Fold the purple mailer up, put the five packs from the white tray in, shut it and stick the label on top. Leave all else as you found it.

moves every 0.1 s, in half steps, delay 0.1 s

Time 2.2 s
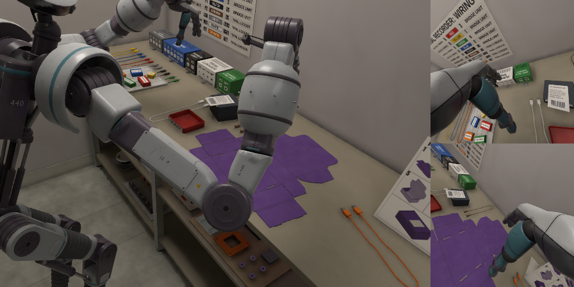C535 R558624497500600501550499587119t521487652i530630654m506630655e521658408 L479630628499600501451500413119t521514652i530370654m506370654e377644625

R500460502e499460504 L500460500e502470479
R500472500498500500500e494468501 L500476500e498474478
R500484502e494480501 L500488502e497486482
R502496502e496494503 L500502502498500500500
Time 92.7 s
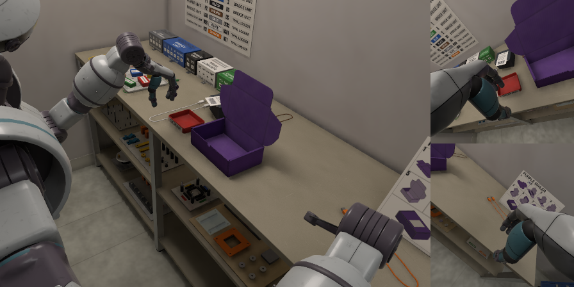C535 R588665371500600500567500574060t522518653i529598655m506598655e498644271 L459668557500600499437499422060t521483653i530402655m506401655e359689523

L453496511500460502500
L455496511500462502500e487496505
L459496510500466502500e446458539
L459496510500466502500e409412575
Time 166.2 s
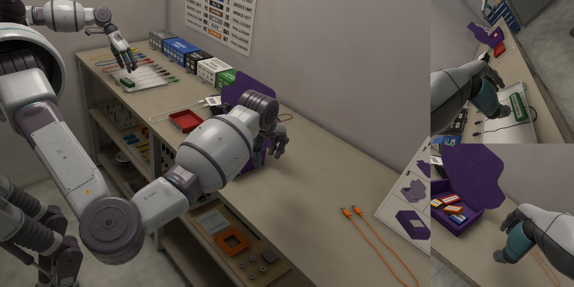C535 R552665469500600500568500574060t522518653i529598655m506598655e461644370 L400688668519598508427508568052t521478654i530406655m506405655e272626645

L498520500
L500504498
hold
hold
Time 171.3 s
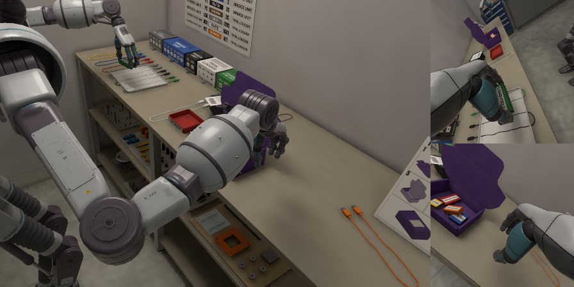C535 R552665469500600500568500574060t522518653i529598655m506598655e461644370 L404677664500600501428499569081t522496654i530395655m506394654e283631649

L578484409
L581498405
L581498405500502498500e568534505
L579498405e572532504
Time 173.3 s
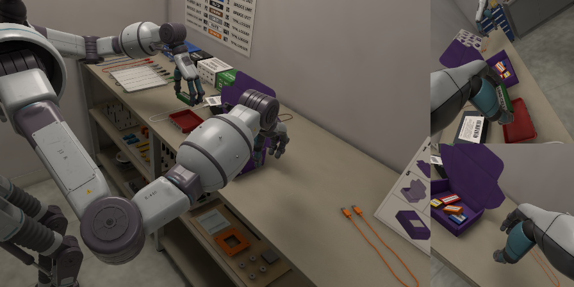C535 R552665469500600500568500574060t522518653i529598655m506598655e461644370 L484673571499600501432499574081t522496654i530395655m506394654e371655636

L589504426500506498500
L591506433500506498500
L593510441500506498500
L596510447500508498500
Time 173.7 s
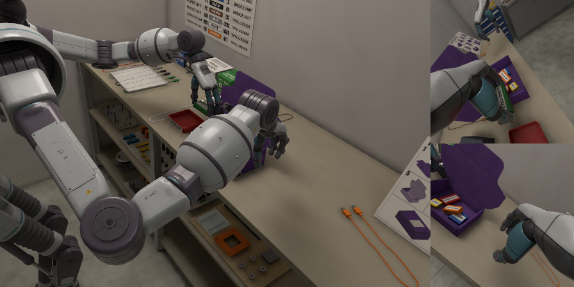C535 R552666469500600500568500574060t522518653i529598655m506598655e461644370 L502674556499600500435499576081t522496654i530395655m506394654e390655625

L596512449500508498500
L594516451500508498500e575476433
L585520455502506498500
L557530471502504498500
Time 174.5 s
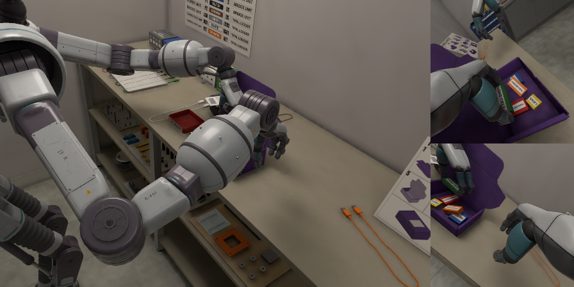C535 R552666469500600500568500574060t522518653i529598655m506598655e461644370 L527683543499600500441499581081t522496654i530395655m506394654e412651603

hold
hold
L502516500
L502536500
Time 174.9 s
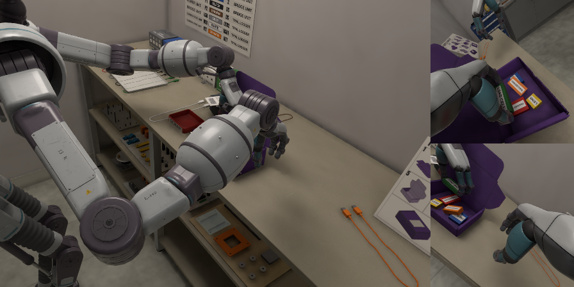C535 R552666469500600500568500574060t522518653i529598655m506598655e461644370 L527683543500600500441500581081t522496654i530395655m506394654e412651604

L500560500
L500568500
L500560500
L500542500
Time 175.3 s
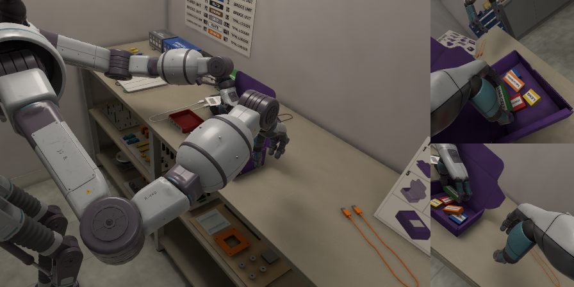C535 R552666469500600500568500574060t522518653i529598655m506598655e461644370 L527695543499600500441500581081t522496654i530395655m506394654e411656602

L500526500
L500518500
L500512500
L500504500
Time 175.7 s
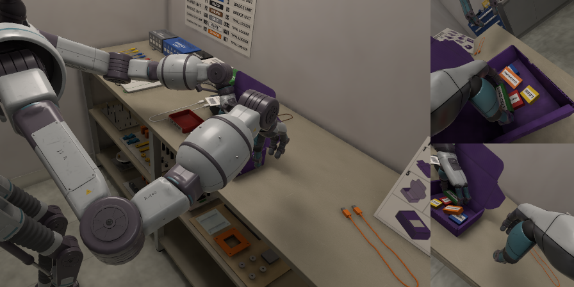C535 R552665469500600500568500574060t522518653i529598655m506598655e461644370 L527700543500600500441500581081t522496654i530395655m506394654e410659601

hold
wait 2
Lt500490500i499506500m500503500
Lt500497500i500502500m500501500
Lt500501500i500499500m500499500
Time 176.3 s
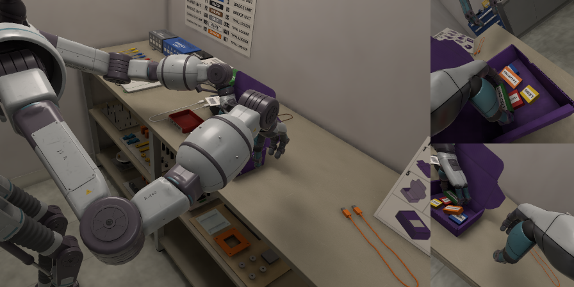C535 R552665469500600500568500574060t522518653i529598655m506598655e461644370 L527700543500600500441500581082t522496654i530394655m506393654e410659601

hold
L500500500i500499500m500499500
Lt500501500i500499500m500499500
Lt500503500i500497500m500497500
Lt500504500i500496500m500496500
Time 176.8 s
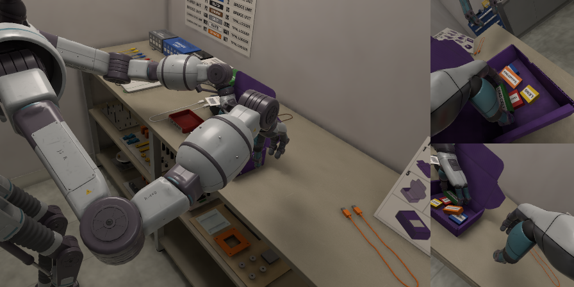C535 R552665469500600500568500574060t522518653i529598655m506598655e461644370 L527700543500600500441500581085t522498654i530393655m506392654e410659601

Lt500503500i500495500m500495500
Lt500501500i500495500m500495500
Lt500499500i500496500m500496500
L500494500t500498500
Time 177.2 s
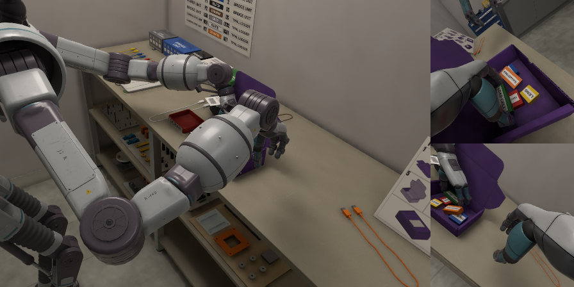C535 R552665469500600500568500574060t522518653i529598655m506598655e461644370 L527700543500600500441500581094t521502653i530387655m506387654e410659601

L500482500
L500452500e507476513
L498424502e510464518
L492400510498498500500e505458527
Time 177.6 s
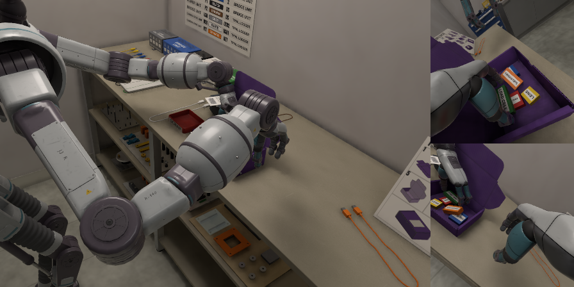C535 R552666469500600500568500574060t522518653i529598655m506598655e461644370 L527696543500600500441500581094t522500653i530385655m506385654e410657602

L479396520494492501500e491466536
L456412545488480502500
L434436570484472503500
L421458585480466504500
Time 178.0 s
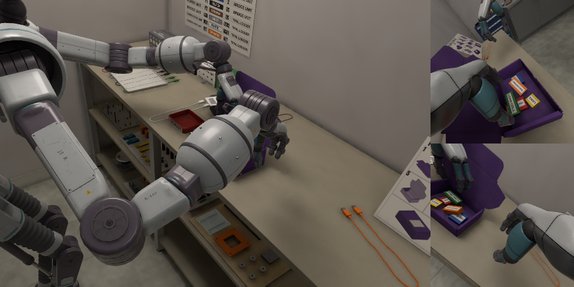C535 R552665469500600500568500574060t522518653i529598655m506598655e461644370 L523676547500600497436502577094t522500653i530385655m506385654e408651609

L419462585478464504500
L420468583478464504500
L422470580479464506500e398518565
L424472580479464506500
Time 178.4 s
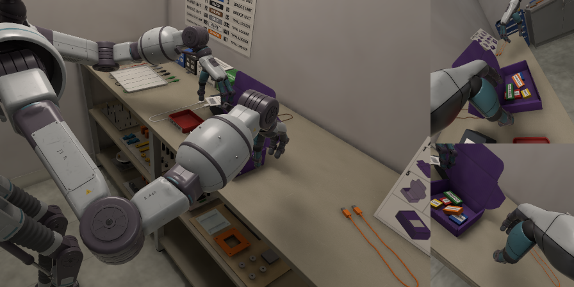C535 R552665470500600500568500574060t522518653i529598655m506598655e461644370 L507668563501599484419510558094t522500653i530385655m506385654e388657624

R498498502 L424468580478464504500
R491494514503502504500 L423474576480464504500
R479486530507502507500 L425472576480464504500
R462476556512504512500 L425472576481464506500
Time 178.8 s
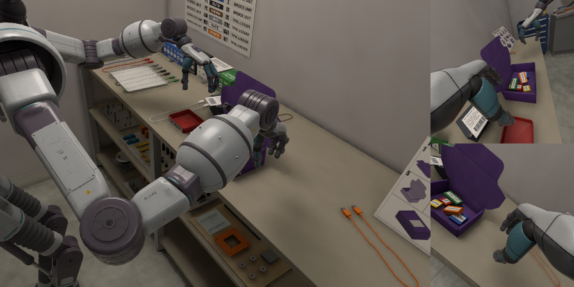C535 R551665470500600501568499573060t521518653i529598655m506598655e461644370 L492662578504595470407515534094t522500653i530385655m506385654e367660635

R448468577518506517500 L425472576479464506500
R440460591522508520500 L425472576478464504500
R439460593525508522500 L425472576480464504500e392490529
R438460591525508522500 L423470576480464504500e391484527
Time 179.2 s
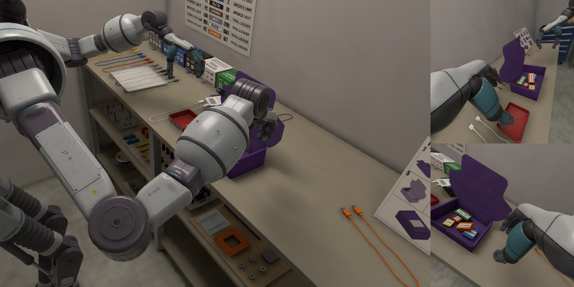C535 R541659484490599513571498570060t521518653i529598655m506598655e464647374 L477656592511591459401515507094t522500653i530385655m506385654e346661642

R436460592525506522500 L423470574480464504500e390480523
R438460591525508522500 L423472574478464504500
R438460591525508522500 L421470576480464504500
R436462592523508522500 L420468579480464504500
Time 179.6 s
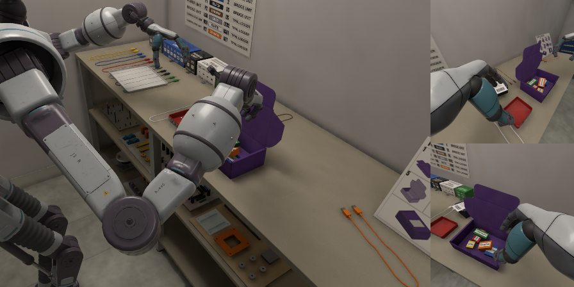C535 R528651504477593530575498566060t521518653i529598655m506598655e468654383 L462649607521585451403512479094t522500653i530385655m506385654e323658646

R436462592523506522500 L420470579480464504500
R438462591525506522500 L418468579480464504500
R441466587524506520500 L419470577480466504500
R452474568518506517500 L433474562484474503500
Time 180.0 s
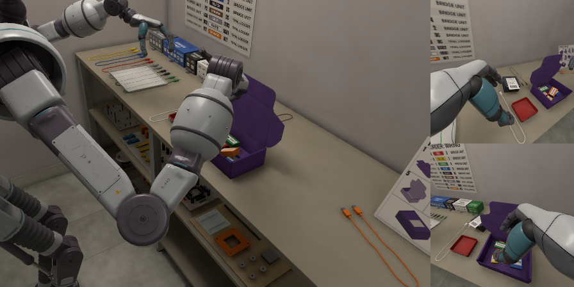C535 R515643523466582545579499562060t521518653i529598655m506598655e472661394 L446643622533578447411506454094t522500653i530385655m506385654e300650647

R466480545512504512500 L453482544488482502500
R486490523 L478492523
R497498507 L493498507498496502500
hold
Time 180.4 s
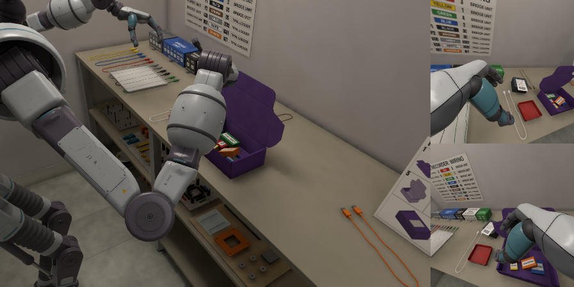C535 R507638534461575554581500559060t521518653i529598655m506598655e473666401 L436638632540574445419500442094t522500653i530385655m506385654e285642647

hold
hold
B500499500
B499496500
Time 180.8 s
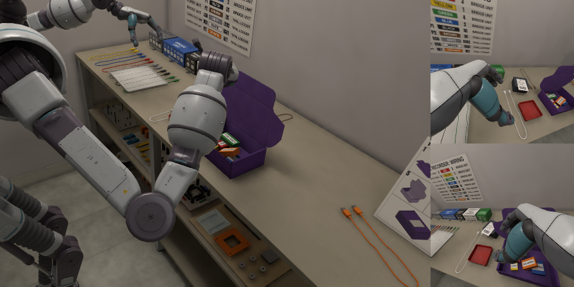C535 R508638533460574554581500559060t521518653i529598655m506598655e473666401 L436639632539574446419500441094t522500653i530385655m506385654e286642647

B498492500
B497487500
B497482500
B496478500
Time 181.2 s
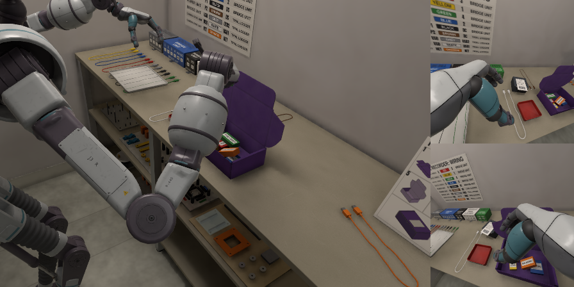C535 R509638531461575554581500559060t521518653i529598655m506598655e474666399 L437639630539574446419499441094t522500653i530385655m506385654e287642644

B495475500
B494471500
B494468500
B494465500
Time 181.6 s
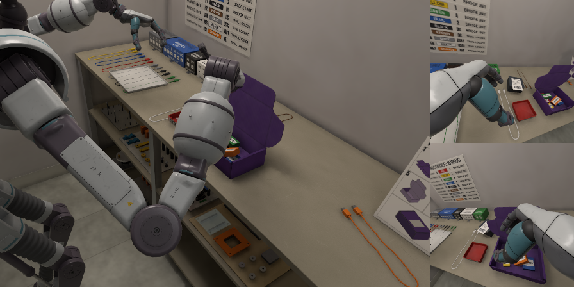C535 R513638522460575554581500559060t521518653i529598655m506598655e478666390 L441639620539574446419499441094t522500653i530385655m506385654e291642635

B493463499
B492461499
B492460500
L500498498 B492459500
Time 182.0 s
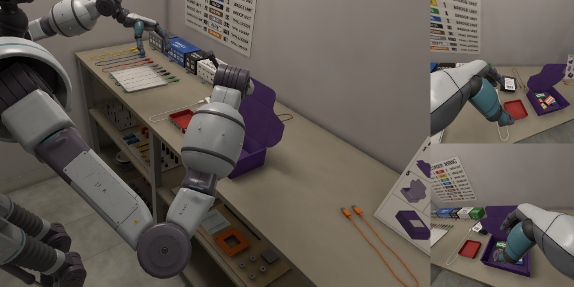C535 R520638508461574554581500559060t521518653i529598655m506598655e485666376 L448639607539574446419499441094t522500653i530385655m506385654e298642622

B492458500
B492459500
B493460500
B493461500
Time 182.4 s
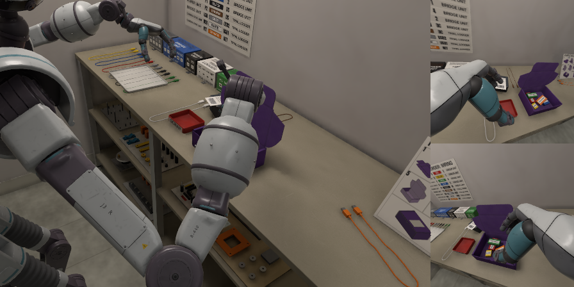C535 R527638493461574554581500559060t521518653i529598655m506598655e492666361 L455638591539574446419500441094t522500653i530385655m506385654e305642606

B493463499
B493465500
B494468500
B494471500
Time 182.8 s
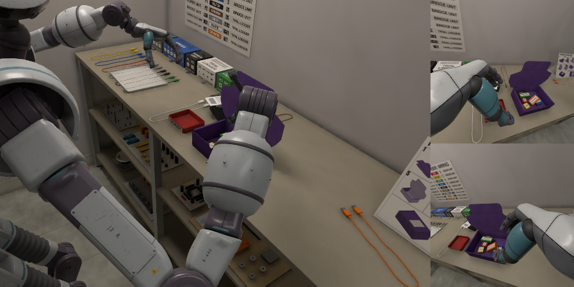C535 R533638479461574554581500559060t521518653i529598655m506598655e498666347 L462638577539574446419500441094t522500653i530385655m506385654e312642593

B495475500
B496479500
B497484500
B498488499
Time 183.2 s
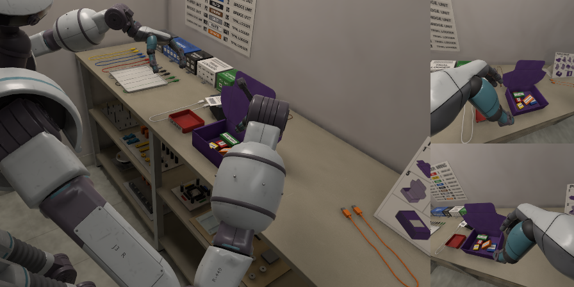C535 R538638469461574554581500559060t521518653i529598655m506598655e503666337 L466638567539574446419500441094t522500653i530385655m506385654e316642583

B498492500
hold
hold
hold
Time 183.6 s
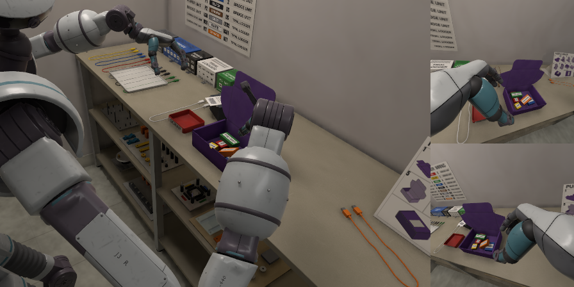C535 R539638466461574554581500559060t521518653i529598655m506598655e504666334 L468638564539574446419500441094t522500653i530385655m506385654e318642579

hold
hold
hold
hold
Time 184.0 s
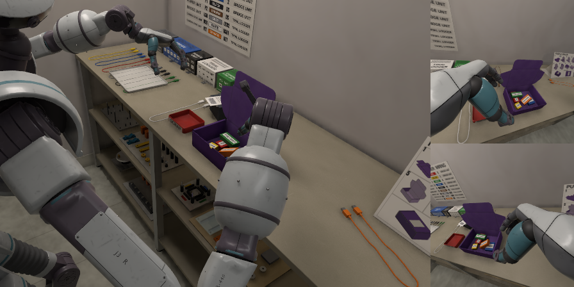C535 R539638466461574554581500559060t521518653i529598655m506598655e504666334 L467639564539574446419500441094t522500653i530385655m506385654e317642580

hold
hold
R509502513503496504500t500501500i500498500m500497500 L515502505496504499500t500499500m500502500
R522504528506492511500t500502500m500498500 L534504510487508496500t500496500i500503500m500505500
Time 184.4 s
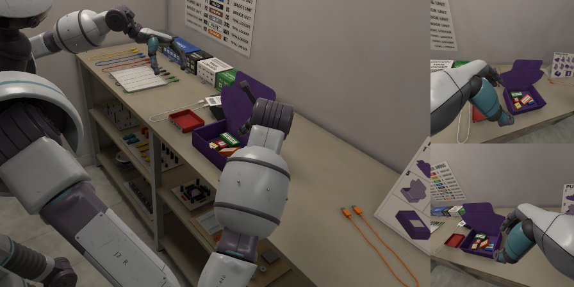C535 R539638466460574554581500559060t521518653i529598655m506598655e504666334 L468638564539574446419500441094t522500653i530385655m506385654e317642580

R540510551512486518500t500507499i500495499m500497499 L563512518478514494500t500493500i500507500m500509500
R556514569515482526500t500501500i500499500 L585514526472518493500t500490500i500510500m500510500
R562516578518478529500m500499500 L596518530468522492500t500489500i500510500m500511500
R560516580520478529500 L597514530466522490500t500490500i500510500m500511500
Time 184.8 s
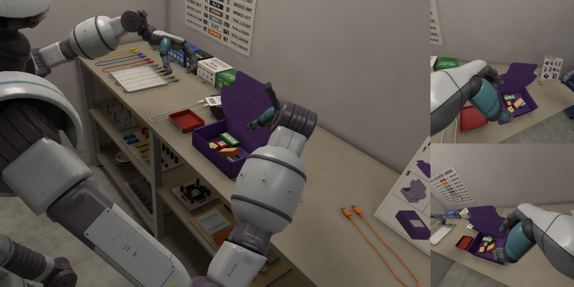C535 R546640476445563554573506568053t522522653i529595655m506595654e508670345 L480640567535563431413494451077t522492654i530393655m506394654e331651580

R558514578520478529500t500499500m500501500 L595516526466522490500t500491500i500509500m500505500
R556514577520478529500 L594514524466522490500t500498500i500504500m500505500
R558514576520480529500 L596514524468522490500t499498500i500503500
R556516579520480529500 L597516526468520490500t499497500m500502500
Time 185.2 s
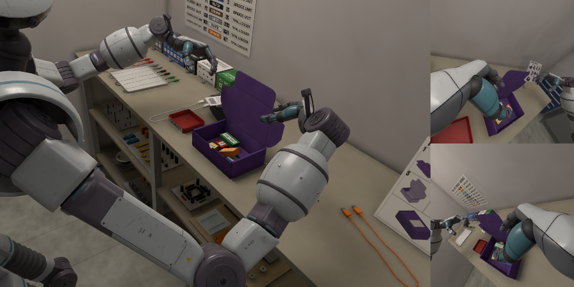C535 R557641492425542551559509580055t521520653i529596655m506596654e513673369 L499642572525542413406490468060t522483654i530402655m506403654e358662577

R556516581518480529500 L598518524468520492500
R552516581517480527500 L598518520468520492500t500496499i500504499m500502499
R532512583514484522500 L592512501474518493500t500499500i500501500m500501500
R511508579511488516500 L580510480481512496500m500500501
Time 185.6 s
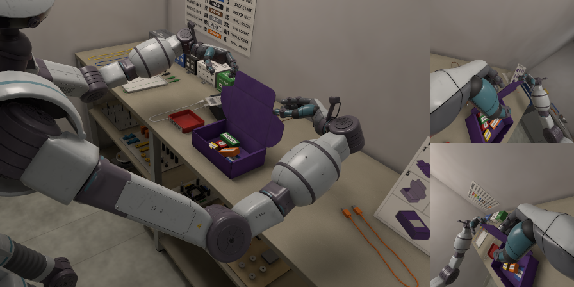C535 R568644508411519542544509589055t521520653i529596655m506596654e516669395 L518644576513519403401491485054t521479653i530405655m506405654e387664570

R491502561506494509500 L554504471489506498500m500499500
R484500536 L528500474m500499500
R487498515 L508496486
hold
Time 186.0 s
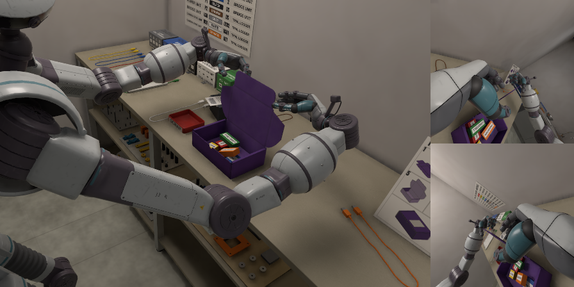C535 R566644519409512539540508591055t521520653i529596655m506596654e517665410 L528645571508512401401492491055t521480654i530404655m506404654e403662565

L500500500
hold
hold
hold
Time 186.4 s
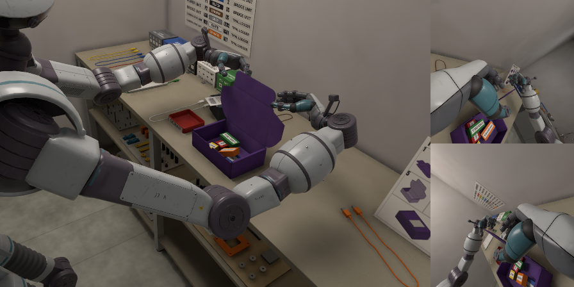C535 R566644519409512539540508591055t521520653i529596655m506596654e516666409 L528644571509512401401492490055t521480654i530404655m506404654e402662565

hold
R500498498
hold
R502500498
